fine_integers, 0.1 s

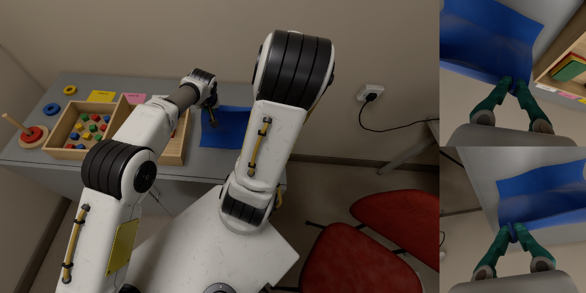R 279 -482 203, 8 -5 -100, 63 78 1, 4. L 397 -332 200, 25 -28 -93, 63 77 -6, 4. Camera -6 -47 756, 40 -33 -86, -64 -77 0
27940,-48236,20303,10236,28745,-396,390,39744,-33247,20042,9243,26399,-2577,412

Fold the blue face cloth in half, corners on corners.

30296,-50061,16335,10187,28666,-481,0,42193,-35121,16048,9005,25817,-3080,0
